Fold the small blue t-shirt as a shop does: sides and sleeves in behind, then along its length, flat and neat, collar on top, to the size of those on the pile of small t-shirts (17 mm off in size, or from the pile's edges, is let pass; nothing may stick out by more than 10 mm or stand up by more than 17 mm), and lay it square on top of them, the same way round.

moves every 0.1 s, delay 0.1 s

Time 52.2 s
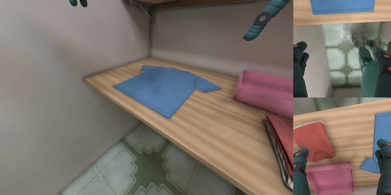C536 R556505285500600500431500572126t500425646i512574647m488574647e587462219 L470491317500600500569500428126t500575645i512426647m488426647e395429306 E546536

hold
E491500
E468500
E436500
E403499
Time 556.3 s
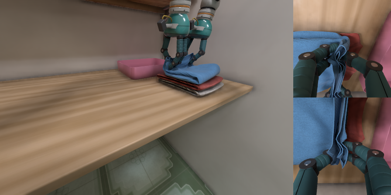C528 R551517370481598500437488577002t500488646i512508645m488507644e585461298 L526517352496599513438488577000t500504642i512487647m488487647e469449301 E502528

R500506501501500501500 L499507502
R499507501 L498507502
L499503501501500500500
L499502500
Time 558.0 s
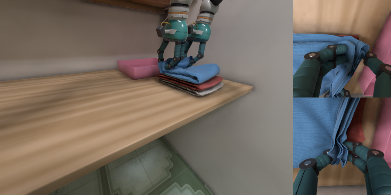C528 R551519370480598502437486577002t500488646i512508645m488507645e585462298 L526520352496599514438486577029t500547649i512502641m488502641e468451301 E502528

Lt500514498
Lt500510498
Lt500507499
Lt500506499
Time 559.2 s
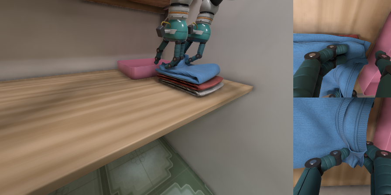C528 R551520370480598502437486577009t500505638i512532651m488530650e585462298 L526520352496599514438486577056t500575645i512502641m488502641e468451301 E502528

Ri500513500m500513500
Ri500513500m500513500
Ri500513499m500513499
Ri500513498m500513499
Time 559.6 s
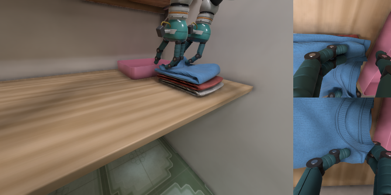C528 R551520370480598502437486577023t500506637i512548651m488546651e585462298 L526520352496599514438486577056t500575645i512502641m488502641e468451301 E502528

Ri500513498m500513498
Ri500513497m500513497
Ri500512497m500513497
Rm500510498
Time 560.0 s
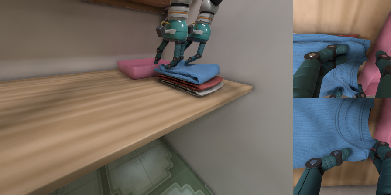C528 R551520370480598502437486577038t500506637i512563649m488561649e585462298 L526520352496599514438486577056t500575645i512502641m488502641e468451301 E502528

hold
Rm500503499
hold
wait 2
R500500501
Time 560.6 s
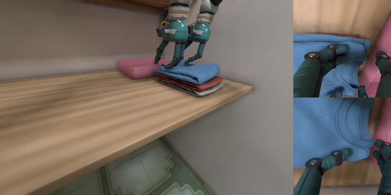C528 R551520370480598502437486577045t500506637i512569647m488569647e585462298 L526520352496599514438486577056t500575645i512502641m488502641e468451301 E502528

L499500501500500501500
R499499501501500501500 L499499501
L500498501
R500498500 L500497500501500500500
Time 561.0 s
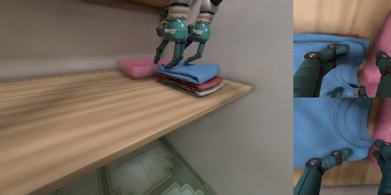C528 R551519371479598502438485577045t500506637i512569647m488569647e586462298 L525519353495599514438486577056t500575645i512502641m488502641e469451301 E502528

R500496501 L500497500
R500495501501500500500 L499497500
R499495500501500501500 L500496500501500501500
R500494500501500501500 L500493500
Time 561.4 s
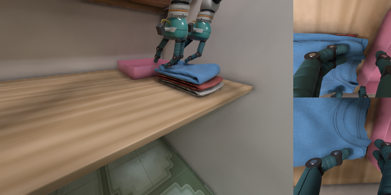C528 R551518371479598503438484576045t500506637i512569647m488569647e586461298 L525518353495599515438485577056t500575645i512502641m488502641e469450301 E502528

R500492500501500501500 L501491500501500501500
R501490499502500501500 L501489500502500501500
R501488499502500502500 L501488499502500502500
R501487499502500502500 L501487498502500502500
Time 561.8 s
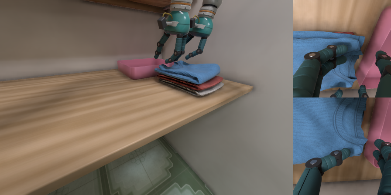C528 R551514371478597506438481576045t500506637i512569647m488569647e588460297 L525514353493598518438482576056t500575645i512502641m488502641e469447300 E502528

R501487499502500501500 L502487497502500502500
R503487498502500502500 L502488496502500502500
R504488496502500502500 L504489494502500502500
R505489493503500502500 L506488491503500502500
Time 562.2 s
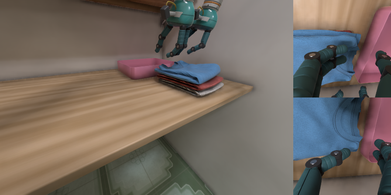C528 R552508370475596509439477575045t500506637i512569647m488569646e594457295 L527508351490597521439477576056t500575645i512502641m488502641e470443299 E502528

R507488491503500503500 L507488489503500502500
R509489489503500503500 L508488488503500502500
R510491489502500502500e521494487 L510489486502500502500
R510491488502500502500e520493487 L511489485502500502500
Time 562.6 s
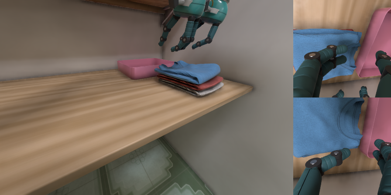C528 R555503366472595513439472574045t500506637i512569647m488569646e601456291 L529503347487596525440472575056t500575645i512502641m488502641e471439297 E502528

R509490488502500502500 L511490485502500502500
R509491488502500502500 L511491485502500502500
R510492488502500502500 L509493486502500502500
R510493488 L508493488502500501500
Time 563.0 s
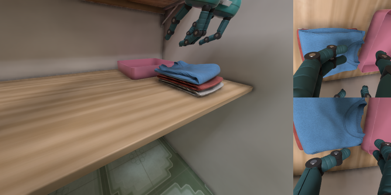C528 R559500361469594516440468573045t500506637i512569647m488569646e609453286 L534499340484595528440468574056t500575645i512502641m488502641e475435295 E502528

R509495490501500501500 L507494489501500501500
R505497494 L505497493
hold
hold
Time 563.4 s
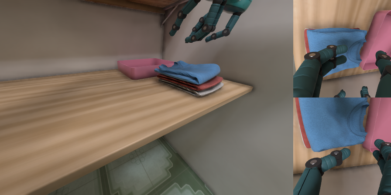C528 R562497358468593518441466573045t500506637i512569647m488569646e615452281 L537497336483594530441466573056t500575645i512502641m488502641e477433293 E502528

L499500501
hold
hold
R502500498502500501500t500466508i500493499m500491500 L502500497502501501500t500481501i500465506m500465506
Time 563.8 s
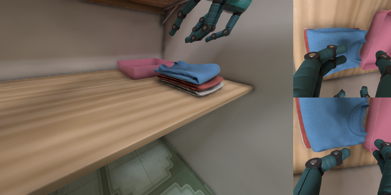C528 R562498358468593518441466573045t500506637i512569647m488569646e615452281 L536497337483594530441466573056t500575645i512502641m488502641e477433293 E502528

R504500495503501502500t500455508i500489499m500488500 L504501494503501502500t500477501
R507500493503502502500i500489500m500488500 L507501492504501502500t500478500m500470504
R507500492504502502500i500488500m500488500 L507501491505502502500t500483499
R507501491505502502500t500492500i500487500m500488500 L507501490505502502500t500485500e507493493
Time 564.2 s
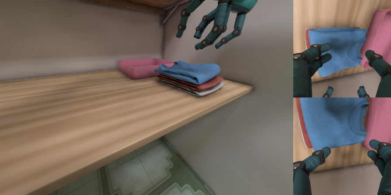C528 R564497356466591522443461573075t500466645i512558647m488557647e618453278 L538498334481592534443461572066t500552646i512470647m488470647e479432292 E502528

R507501490505502502500i500488500m500488500 L507501490505502502500t500487500e507492492
R507500489505502503500i500488500m500488500 L508501490505503502500t500489500
R507500490506503503500t500501500i500499500m500499500 L508502490505503503500t500498499i500503499m500503499
R508502490506503503500t500507499i500496500m500497500 L508504490506502503500t500497500i500499500m500499500
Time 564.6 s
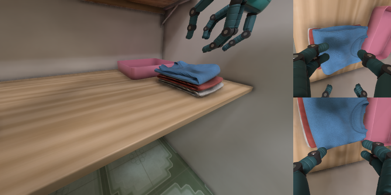C528 R567498351464588531447453571065t500461645i512544647m488543647e625453270 L542498330480588542447454571053t500537646i512467647m488467647e482430289 E502528

R508501490506502503500t500500501i500495500m500495500 L508504490506502503500t500497500i500499500m500499500
R508502491506502503500t500498500i500495500m500495500 L508504491506503503500
R507502491506503503500i500495500m500495500 L507504492507503503500t500498500
R507503491507503503500t500498500 L507505492507503503500
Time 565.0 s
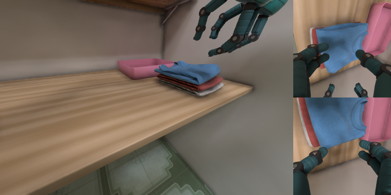C528 R571499347461582541453444568061t500462645i512539647m488539647e633452259 L545500326477582552453444568050t500534646i512467647m488467647e488429284 E502528

R508502492507503503500 L507505492507503503500
R507504492507502504500 L507507492507502504500
R506507492507500505500 L506510492507501504500
R506512491507500505500 L507512493507500504500
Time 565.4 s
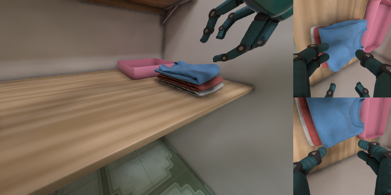C528 R574500344458575551458434562060t500461645i512538647m488538647e637451250 L548503323475575561458434563050t500534646i512467647m488467647e494431280 E502528

R507514492507500504500 L507514493507500505500
R506516493507500504500 L507516493507500505500
R505516494507500505500 L506517495507500504500
R505516495507500505500 L505516495507500504500
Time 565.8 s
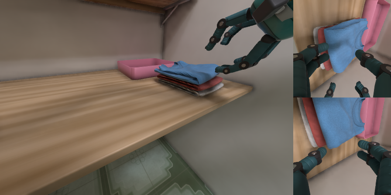C528 R576507341453566559463425555060t500461645i512538647m488538647e639451243 L551510320470566569463425555050t500534646i512467647m488467647e503437276 E502528

R504516495506500504500 L504515495507500504500
R503514496506500504500 L503513497506500504500
R502512498505500504500 L501511499505500504500
R500511500504500502500 L500509500504500502500
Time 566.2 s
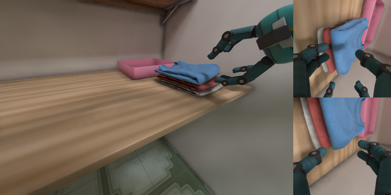C528 R577512339450558564468419549060t500461645i512538647m488538647e640452241 L552515319466558574467419549050t500534646i512467647m488467647e507442272 E502528

R499509502502500501500 L499508501502500501500
R497509502501500501500 L499508502501500501500
R497508503501500501500 L499507503501500501500
R497507503502500501500 L499506503502500501500
